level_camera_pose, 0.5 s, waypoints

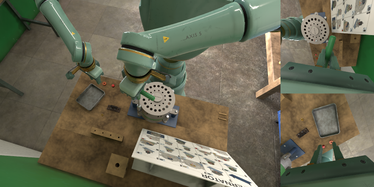R -217 683 383, 0 100 1, -82 0 58, 33. L -4 476 219, 0 100 1, -55 1 -83, 14. Base. Camera 1574, 0 91 41, 100 0 0
R446671346500600501418500558033 L499619305500600501445501417014 B500500500

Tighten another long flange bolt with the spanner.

L500621305500600500439500421000
